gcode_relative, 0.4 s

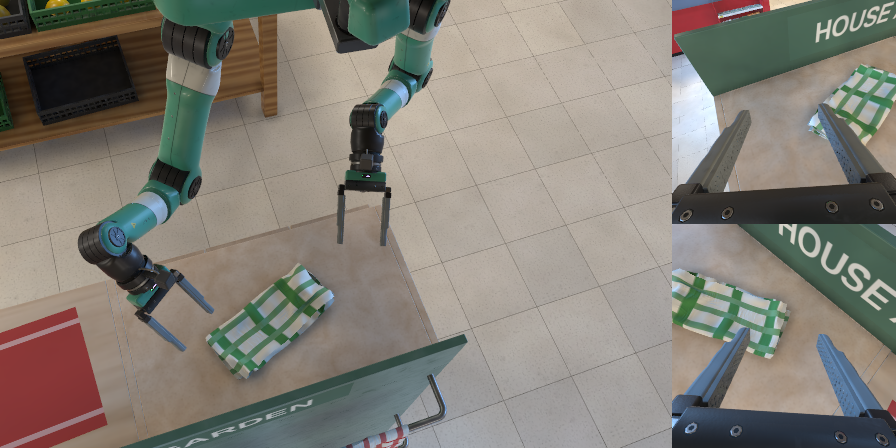R 397 -316 1279, 49 45 -75, 68 -73 0, 76. L 300 44 1288, 85 -26 -46, -29 -96 0, 76. Base. Camera 810 -250 2488, -41 19 -89, 27 96 8

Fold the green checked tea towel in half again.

M2
